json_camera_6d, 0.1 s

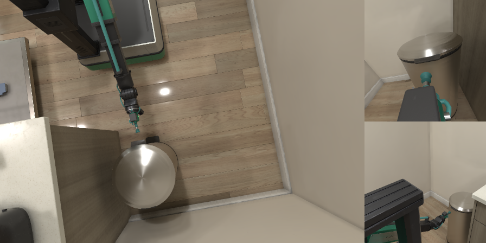R -213 53 1134, 23 97 -6, -97 23 -1, 40. Camera 1685, -1 -7 -100
{"arm": {"position": [-0.213, 0.053, 1.134], "rotation": [-0.005, -0.063, -0.998, -0.973, 0.231, -0.010], "gripper": 0.040}}

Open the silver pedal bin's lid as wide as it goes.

{"arm": {"position": [-0.212, 0.082, 1.152], "rotation": [-0.014, -0.071, -0.997, -0.975, 0.223, -0.002], "gripper": 0.040}}
